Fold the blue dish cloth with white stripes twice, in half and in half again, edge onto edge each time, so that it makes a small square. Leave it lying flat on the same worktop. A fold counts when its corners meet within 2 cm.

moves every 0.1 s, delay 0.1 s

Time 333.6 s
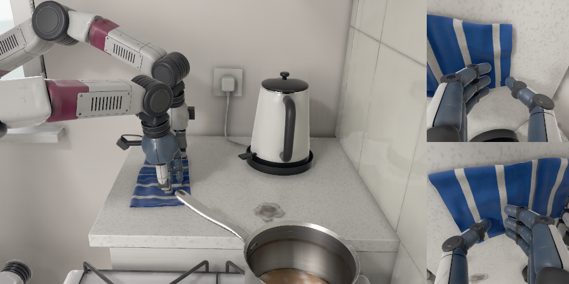C525 R472620456511597520502479598022t500479645i523519646m500519646r477519647e404554395 L474619496501598517503483598024t500522645i523480647m500480646r477479647e402540512

R499488499 L500488500
R500493500 L500492500
R500497500
hold
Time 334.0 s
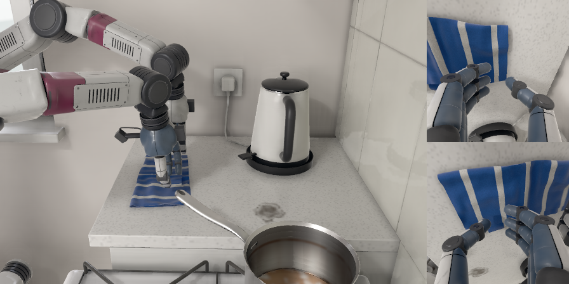C525 R472616455511597520503479598022t500479645i523519646m500519646r477519647e403552394 L474615496501598517503483598024t500522645i523480647m500480646r477479647e401538512

R500500500
R500500499 L500500500500499499500t500504500i500495500m500495500r500496500
R497496494499500500500 L500498500499492499500t500513500i500487500m500487500r500488500
R493491488497500501500 L499496499498485498500t500520500i500480500m500479500r500480500
R488487482496500502500 L498495498498478498500t500521500i500480500m500480500r500480500
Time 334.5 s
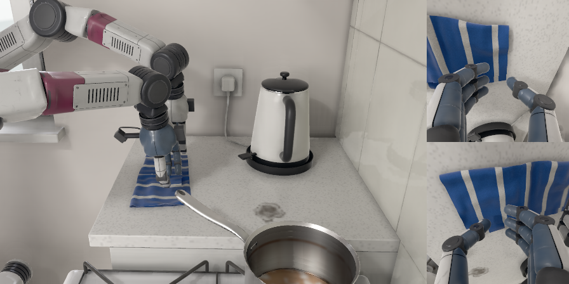C525 R471616454511597520502480598022t500479645i523519646m500519646r477519647e403551393 L474614496501599517499483599033t500526645i523475647m500475646r477475647e401538512

R485485478496500503500 L498494498497473498500
R483484474496500503500 L498494497497469498500e500500502
R481483472495500503500 L498495498497468498500e500499500
R480482471495500503500 L498496498497468498500e499498498
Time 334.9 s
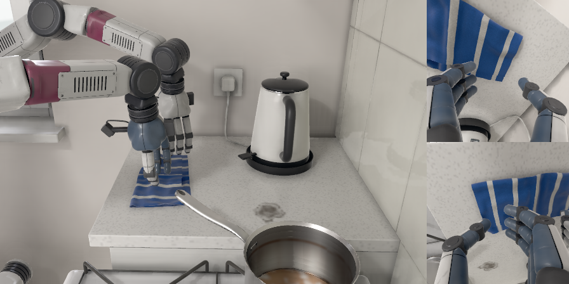C525 R466610447508598515503484599022t500479645i523519646m500519646r477519647e400545386 L473612495499599513467487594070t500544645i523457647m500457646r477457647e400537512

R479482469495500503500 L498497497498468499500
R477482467496500503500 L498500497498468499500
R473482464496500503500 L497503498498467500500
R469480459496500503500 L497504498498465500500
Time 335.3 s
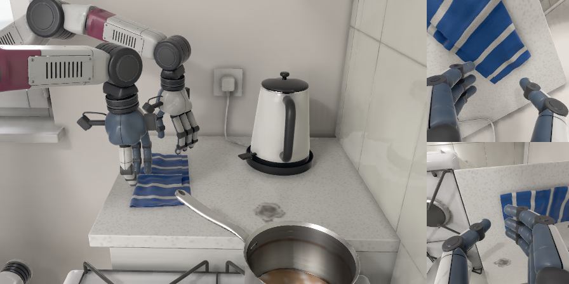C525 R456602432505600508503492600022t500479645i523519646m500519646r477519647e393537376 L472611493495600508423491564073t500546645i523455647m500456646r477456647e400536511

R465479456496500502500 L497505497498465501500
R466480457496500502500 L497506497499466501500
R469483462496500502500 L498507498499470501500
R476487471497500502500 L499506499499477501500
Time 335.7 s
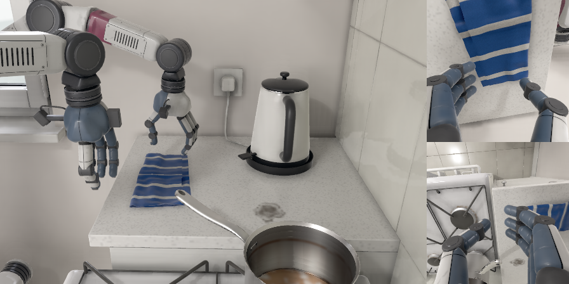C525 R442594415503600503503497600022t500479645i523519646m500519646r477519647e382530360 L471613492492600502402492518073t500546645i523455647m500456646r477456647e400537509

R484491480498500502500 L499504499500485501500
R492496490 L500501499500493500500
R498499497 L500500500500498500500
hold
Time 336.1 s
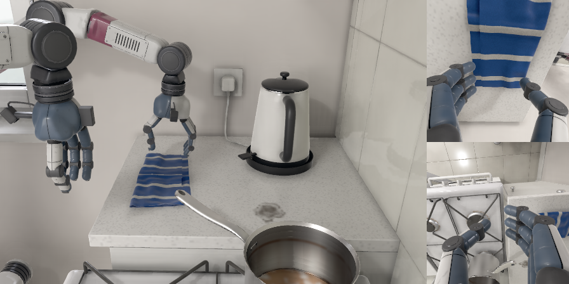C525 R434590406501600500503500600022t500479645i523519646m500519646r477519647e375528352 L470615492490600499401490494073t500546645i523455647m500456646r477456647e400537509

hold
L500504500
L499509500500500499500
L499512500
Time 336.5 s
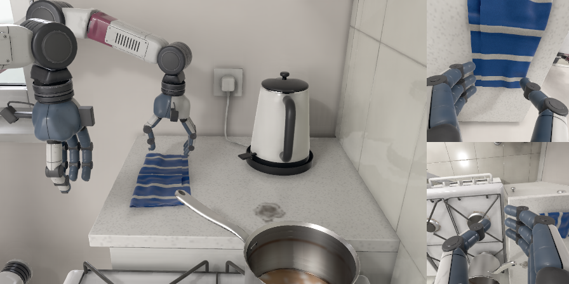C525 R434590405500600500503500600022t500479645i523519646m500519646r477519647e375528353 L470615492490600499401490494073t500546645i523455647m500456646r477456647e400537509

L499511499500500498500
L499510499
L499507500
L500507500
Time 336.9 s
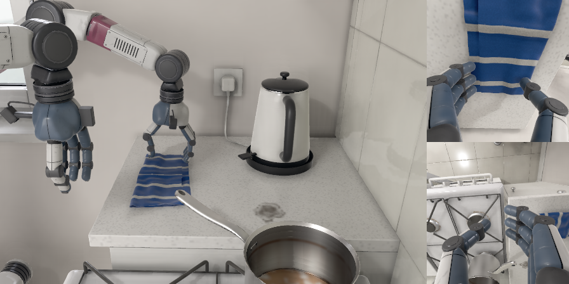C525 R434590405500600500503500600022t500479645i523519646m500519646r477519647e375528353 L470620491493600499400492493073t500546645i523455647m500456646r477456647e400537509

L500506500
L500504500
L500502500
hold
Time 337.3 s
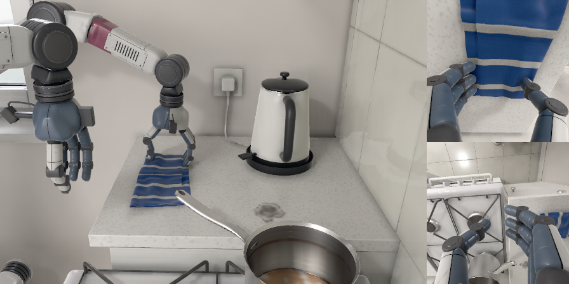C525 R434590405500600500503500600022t500479645i523519646m500519646r477519647e375528353 L470622491493600499400493494073t500546645i523455647m500456646r477456647e401538509

hold
Lr500499500
hold
Lt500490500
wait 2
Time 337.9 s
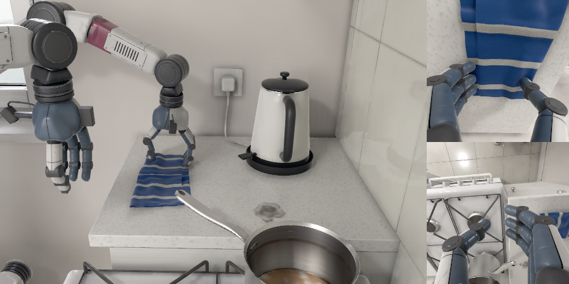C525 R434590405500600500503500600022t500479645i523519646m500519646r477519647e375528353 L470622491493600499400493494072t500545645i523455647m500456646r477455647e401538509

hold
hold
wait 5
Lt500514500
hold
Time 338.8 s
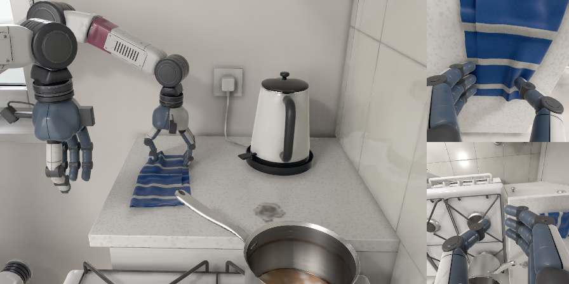C525 R434590405500600500503500600022t500479645i523519646m500519646r477519647e375528353 L470622491493600499400493494064t500537645i523455647m500456646r477455647e401538509

hold
hold
hold
hold
hold
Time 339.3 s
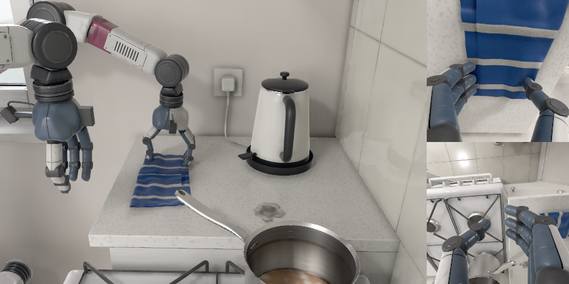C525 R434590405500600500503500600022t500479645i523519646m500519646r477519647e375528353 L470622491493600499400493494077t500550645i523455647m500456646r477455647e401538509

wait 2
L500496500
L500491500
L500488500
L500489500
L500500500
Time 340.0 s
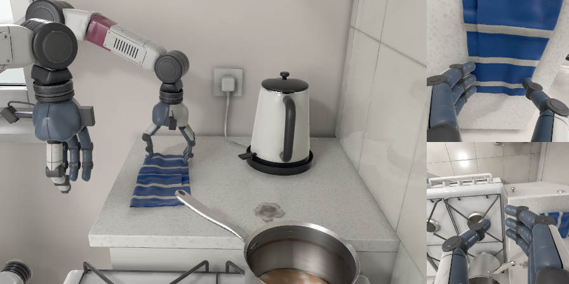C525 R434590405500600500503500600022t500479645i523519646m500519646r477519647e375528353 L470619491493600499400493494077t500550645i523455647m500456646r477455647e400537509

L500505500
hold
hold
hold
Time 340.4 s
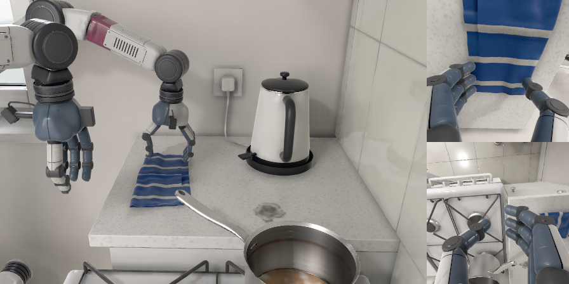C525 R434590405500600500503500600022t500479645i523519646m500519646r477519647e375528353 L470619491492600499400492494077t500550645i523455647m500456646r477455647e400537509

L504498500t500497500i500502500m500502500r500502500
L509496501t500488500i500510500m500510500r500510500
L511495501t500487500i500512500m500512500r500512500
L511495501500500501500t500489500i500512500m500512500r500512500
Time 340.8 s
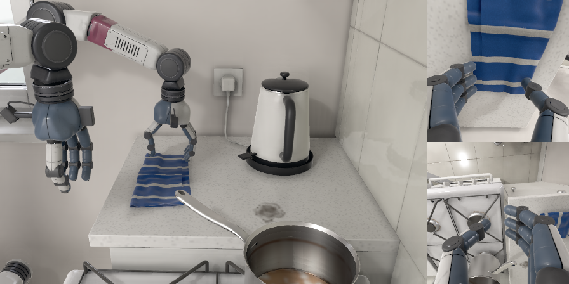C525 R434590405500600500503500600022t500479645i523519646m500519646r477519647e375528353 L471619492493600499400493494075t500549645i523456647m500457646r477456647e401538509

L508497501t500489500i500512500m500512500r500512500
L505499500t500488500i500511500m500511500r500511500
L502503500t500488500i500505500m500505500r500505500
L501505500t500494500i500504500m500504500r500504500
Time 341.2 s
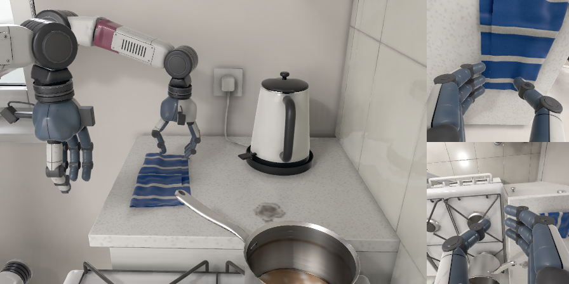C525 R434590405500600500503500600022t500479645i523519646m500519646r477519647e375528353 L475617492491600499401491494046t500535645i523471647m500472647r477471647e403543508

L501508500t500495500
L500509500500499499500t500495498i500504499m500503499r500504499
L500509500t500497500i500501500m500501500r500501500
L499508500500500498500
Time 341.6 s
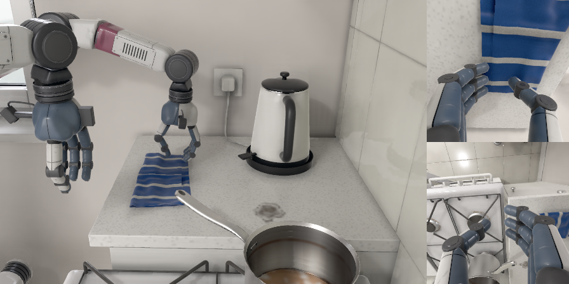C525 R434590405500600500503500600022t500479645i523519646m500519646r477519647e375528353 L475620492492600499401492493031t500526645i523477647m500477646r477477647e404544508

L499507500
L500505500
L501502500500500499500
L500501500
